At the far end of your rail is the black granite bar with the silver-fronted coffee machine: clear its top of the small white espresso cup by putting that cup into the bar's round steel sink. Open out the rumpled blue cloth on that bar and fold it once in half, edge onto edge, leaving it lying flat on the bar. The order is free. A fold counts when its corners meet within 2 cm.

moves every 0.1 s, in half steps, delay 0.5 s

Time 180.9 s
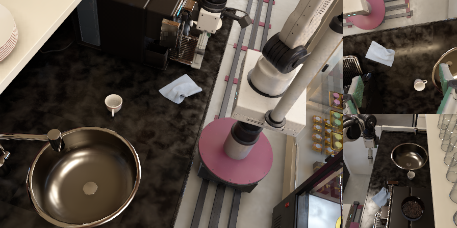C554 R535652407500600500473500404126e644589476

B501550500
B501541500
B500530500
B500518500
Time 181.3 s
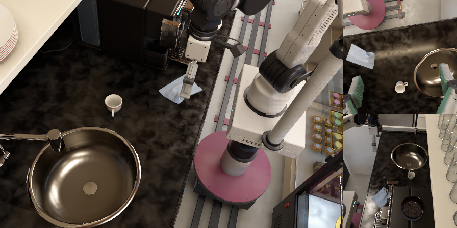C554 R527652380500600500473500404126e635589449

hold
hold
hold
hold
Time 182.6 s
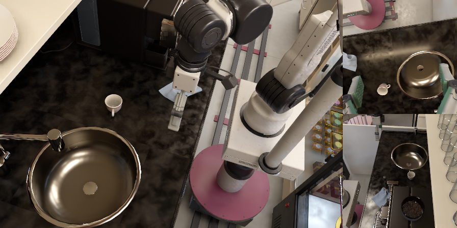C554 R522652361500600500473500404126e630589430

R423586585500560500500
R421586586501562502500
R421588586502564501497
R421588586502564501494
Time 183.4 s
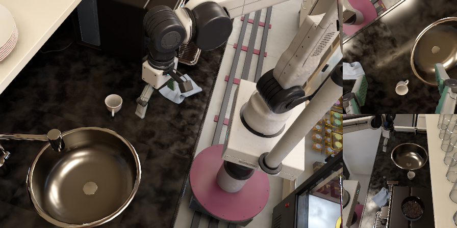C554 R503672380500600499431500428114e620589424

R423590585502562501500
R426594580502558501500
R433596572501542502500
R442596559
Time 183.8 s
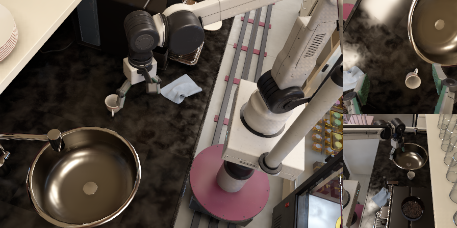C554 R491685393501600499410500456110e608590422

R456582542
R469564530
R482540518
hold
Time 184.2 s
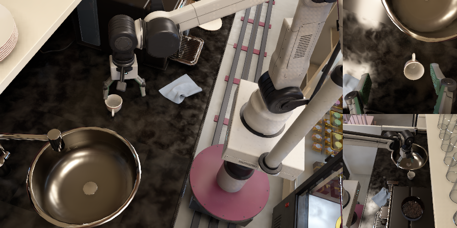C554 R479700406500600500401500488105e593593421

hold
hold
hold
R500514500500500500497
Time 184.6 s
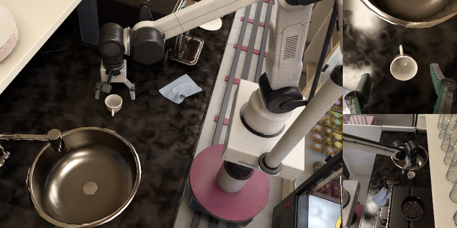C554 R471713413500600500400500494105e583596422

R500530500500500500492
R500548500
R500556500501500498497
R502556501
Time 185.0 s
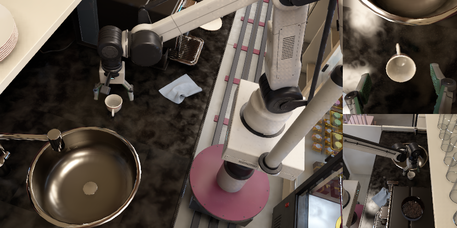C554 R471714414500600500400500494105e583596422

R501548502
R501534502500500500500
hold
hold
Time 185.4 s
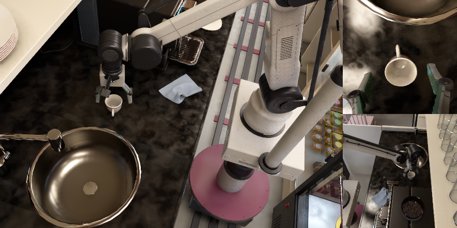C554 R471720414500600500400500494094e580597421

hold
hold
R500500500500500500460
R500500500500500500460
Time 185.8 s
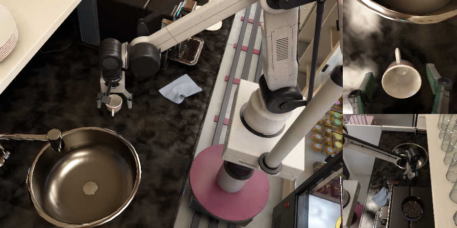C554 R471726414500600500400500494094e576599421

R500500500500500500460
R500500500500500500462
hold
hold
hold
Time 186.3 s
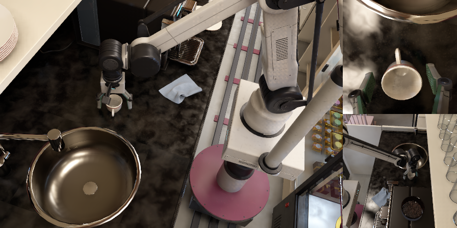C554 R471726414500600500400500494086e576599421

hold
hold
hold
R501482496
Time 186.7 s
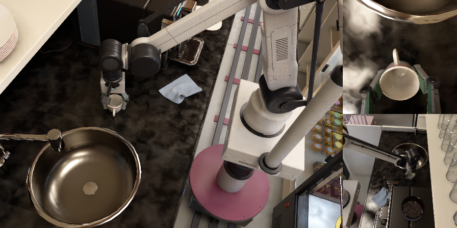C554 R471726414500600500400500494051e576599421

R500462492
R500434479
R501416460
R501426427500502500500
R504448393500504500500
R503474368500506500500
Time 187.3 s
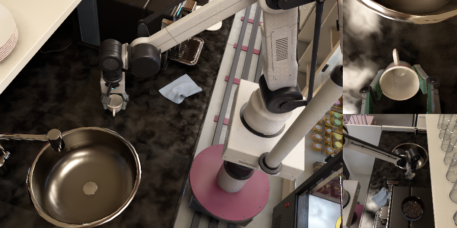C554 R471725414500600500400500494051e577598421

R504490357498506501500
R505498353498506501500
R504502351498506501500
R504504351498506501500
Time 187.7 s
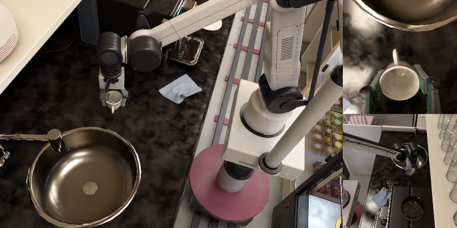C554 R471714406500600500400500495051e582596419

R505512353498506501500
R504536363498506501500
R503564380498506501500
R502598414
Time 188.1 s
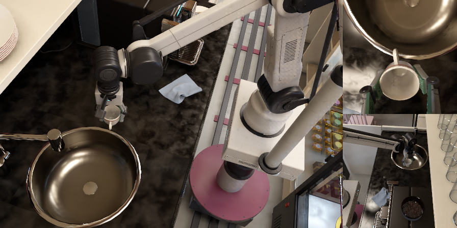C554 R472712385500600501400500498051e581597413

R501622448
R501638477
R501642489
R501638496
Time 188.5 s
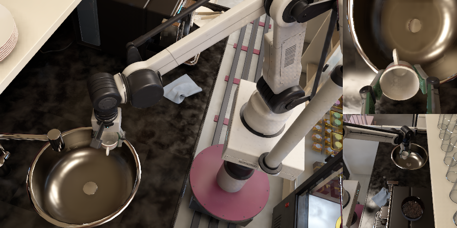C554 R473715362500600500400500501051e576600405

R502626499
R501604502
R501578502
R500548500
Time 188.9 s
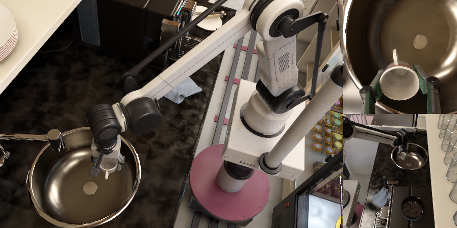C554 R473737353500600500400500503051e566607398

hold
hold
hold
hold
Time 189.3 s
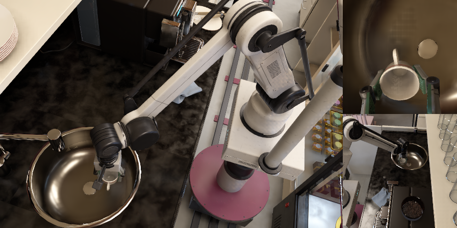C554 R473753353500600500400500503051e557615394

hold
R500502500
R500506500
R500512500
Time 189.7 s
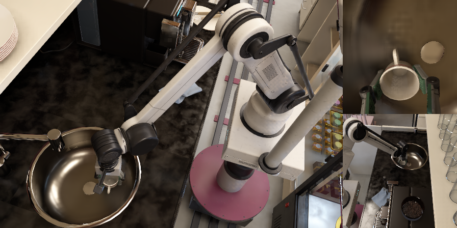C554 R473757353500600500400500503051e555616393

R500514500
R501514502
R501514502
R501516502
R500516500
R500500500
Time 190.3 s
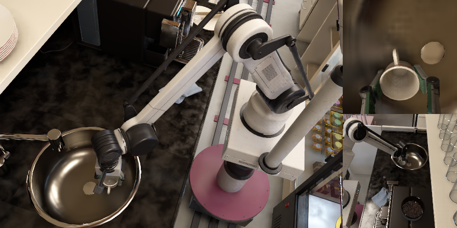C554 R473759353500600500400500503051e555617393

hold
hold
hold
hold
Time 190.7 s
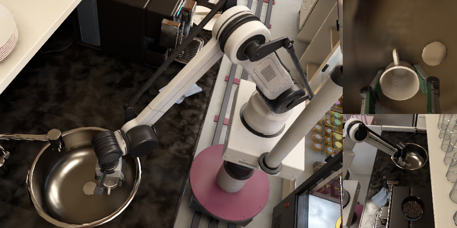C554 R473760353500600500400500503051e554618392

hold
R500500500500500500526
hold
hold
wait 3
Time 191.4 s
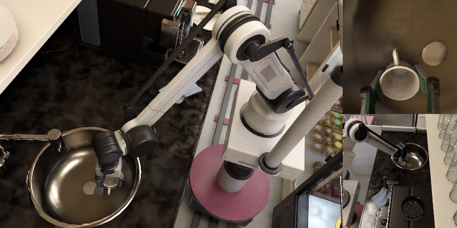C554 R473760353500600500400500503053e554618392

R500498500
R500484500
R500464500
R500434500
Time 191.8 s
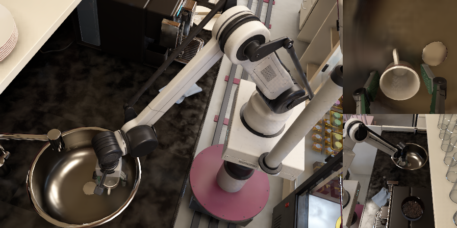C554 R473760353500600500400500503077e554618392

R502406501
R503382503
R504366505
R507360510
R511358516500500500497
R525368536504494501500
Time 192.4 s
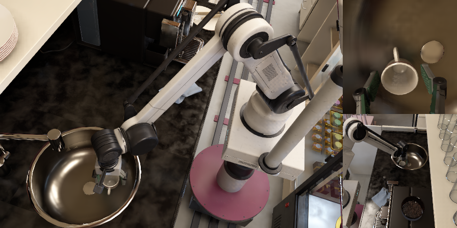C554 R473752353500600500400500503078e558614394

R540384559507486502491
R556414586512476505500
R568444605514468506494
R576470617519464507500
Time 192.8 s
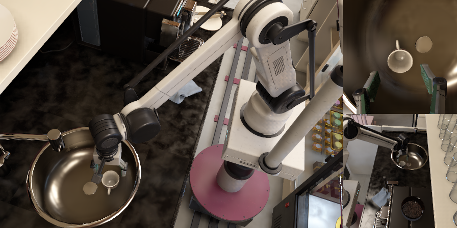C554 R474731355500600500400500503078e570605400

R582484622519464507494
R582490624520464505500
R583494626520464505494
R583494626520462505500
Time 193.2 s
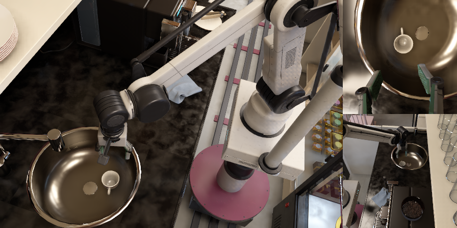C554 R481716366498600504400498493063e584597408

R582494624519462507494
R583494626519462507500
R582494624519464507495
R582494624521464506500
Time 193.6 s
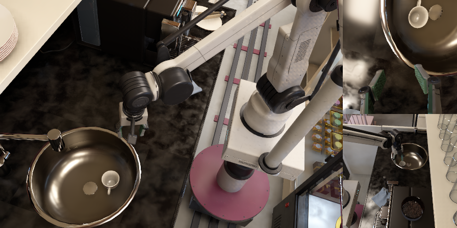C554 R493713385492599513404496473051e600591416

R582494624521464506494
R575500620520464505500
R567508614518466505500
R547522603514474504500
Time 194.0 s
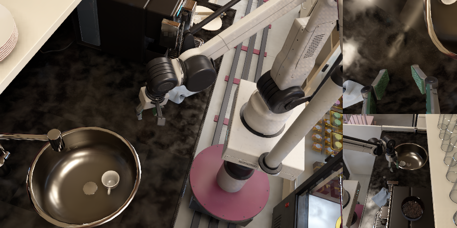C554 R504712402486597519410496456043e617589423

R530536589
R512548578
R499556567
R493556556
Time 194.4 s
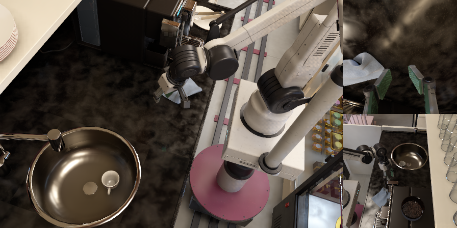C554 R517712421478594525421498439035e636590427

R492548544502500499500
R494532529
R496518516
hold
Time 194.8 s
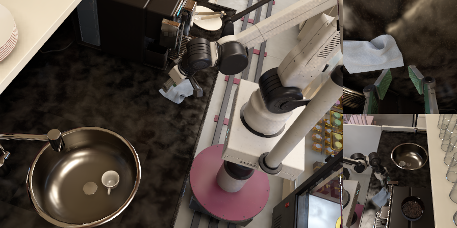C554 R521717435475593527427499432035e637590425

hold
hold
hold
R500502500
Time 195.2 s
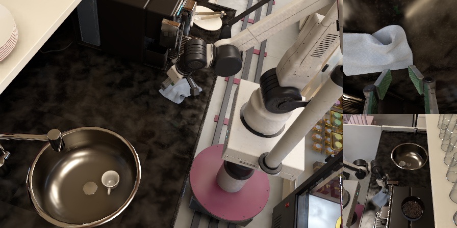C554 R520725442475593527427500432035e629589424

R501506502
R501510502
R501514502
R500516500
R500516500
R500516500
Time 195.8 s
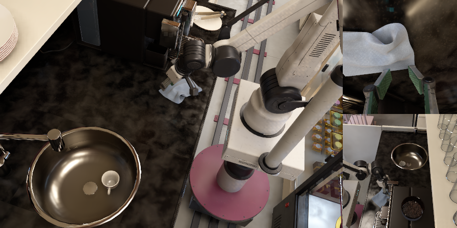C554 R520725443475593528427500432035e628589424

R500516500
R500516500
R500516500
R500500500
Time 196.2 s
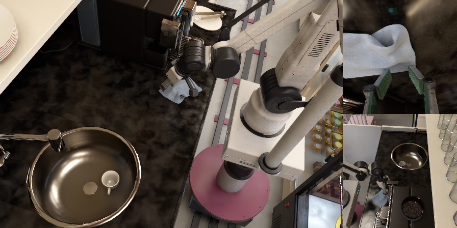C554 R520728443475593528427500432035e625589424

hold
hold
hold
hold
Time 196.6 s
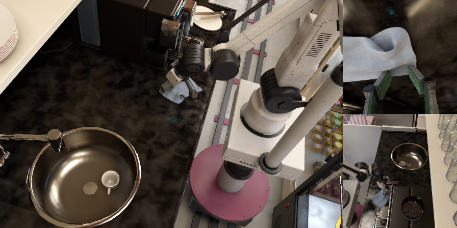C554 R520729443475593528427500432035e623589424

hold
R492502486500496500500
R483502470501492502500
R470502448501488502500
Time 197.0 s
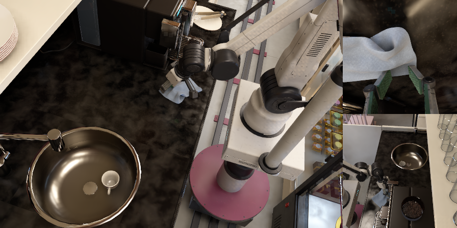C554 R520729443475593527427500432035e623589424

R461502432500484500500
R454502420500480500500
R451502412500476500500
R449502411500474500500
R450502408500470500500
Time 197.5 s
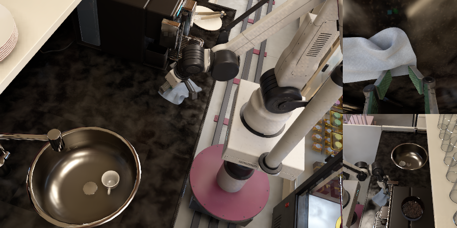C554 R518729439473593527429500430035e622589425

R448502409498466501500
R450502408498460501500
R450502408498458501500
R450502408500456500500
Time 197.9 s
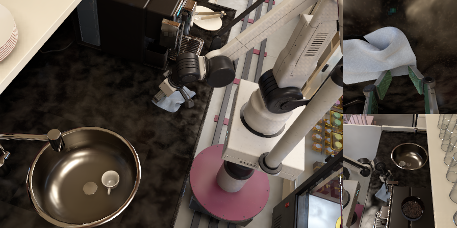C554 R510729425470592524439501421034e616589424

R450502408500456500500
R451502412500456500500
R457502425498462501500
R466500441498470501500
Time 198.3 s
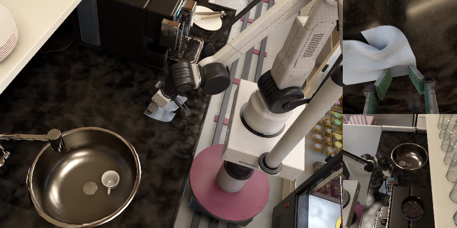C554 R504729413466592518453500412034e610590422

R479484463500480500500
R488468481500492500500
R495458497495512497500
R498460509490532495500
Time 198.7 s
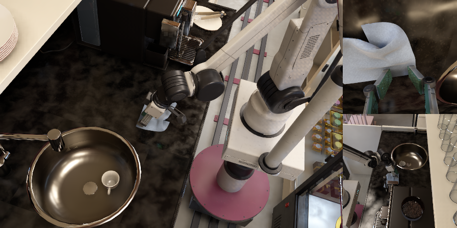C554 R496729399463592510474501403034e604590419

R500468513487554491500
R500474515485568490500
R501478516482578489500
R499482519482582489500
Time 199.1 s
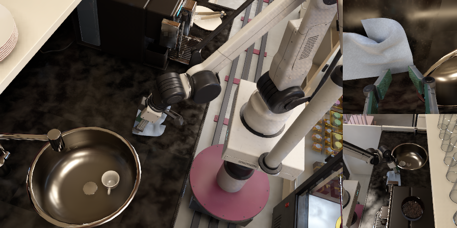C554 R494724395464593508478500402035e605590419

R499482519482584487500
R499482519482584487500
R499482519482584487500
R501482518482584487500
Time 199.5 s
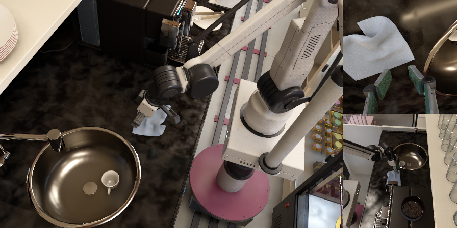C554 R494721397471595511450494413035e607590420

R499482519482584487500
R501482518482582487500
R499482517482578489500
R500484515484572488500
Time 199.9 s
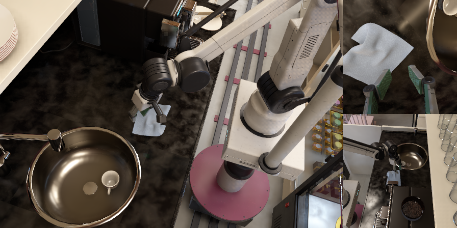C554 R494717400484598511414492450035e604590420

R500486513487560491500
R498490509490544493500
R500494506493528496500
hold
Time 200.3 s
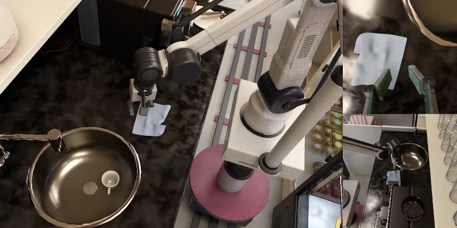C554 R494715403495600505400495492035e602591421

hold
hold
hold
R502514508500496500500
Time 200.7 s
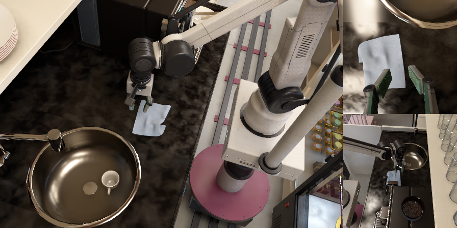C554 R493713404499600501401499515035e601591421

R506532515502494499500
R505554517
R504568515
R503570510500498500500
R502564506
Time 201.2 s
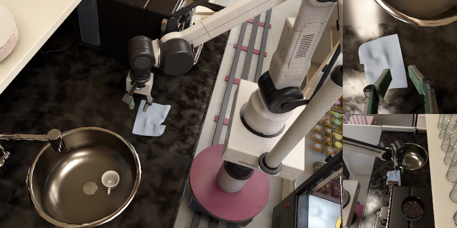C554 R494713405500600500401500517035e601591421

R502550501
R500538500
R500524500
hold
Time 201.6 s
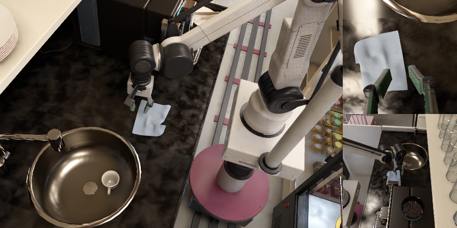C554 R494721407500600501401500515035e596592421

hold
hold
hold
hold
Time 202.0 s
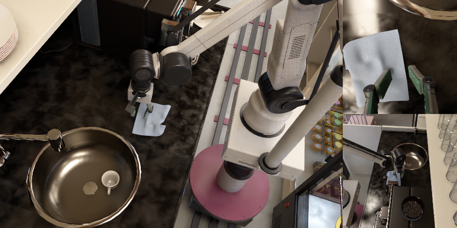C554 R494729407500600500401500515035e591593420

hold
R500504500500500500465
R500506500
hold
R498506501
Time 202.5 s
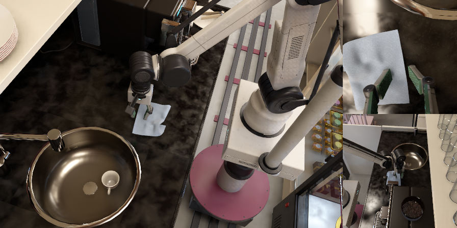C554 R495730407500600500401500514034e590593420

hold
hold
R498506499
hold
hold
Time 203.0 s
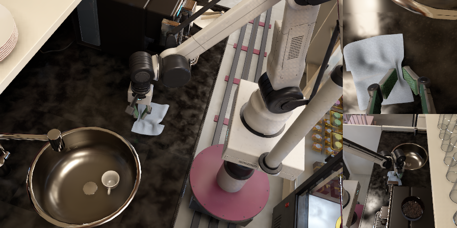C554 R495730407501600500401501514005e590594420

hold
R508490498
R520474496
R536450494
R546428493
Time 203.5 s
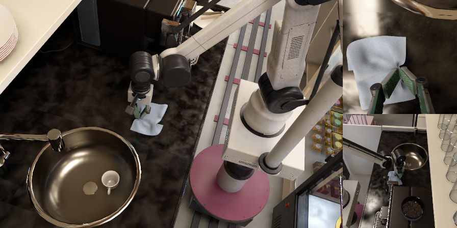C554 R495730407500600500401500515003e590594420

R550412492
R550400492
R546390493
R542382494
R532376495
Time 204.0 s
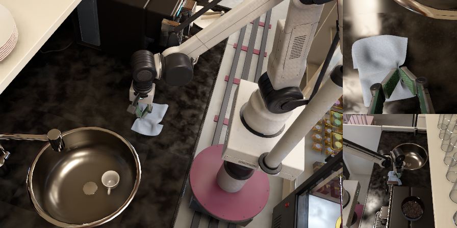C554 R499724407500600500401500515003e598592421

R517374495
R482390497
R446412499
R415440500
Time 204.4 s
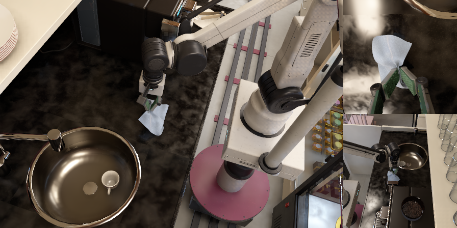C554 R505710406500600500401500515003e616589424

R401464502
R409480502
R425490501
R452494501
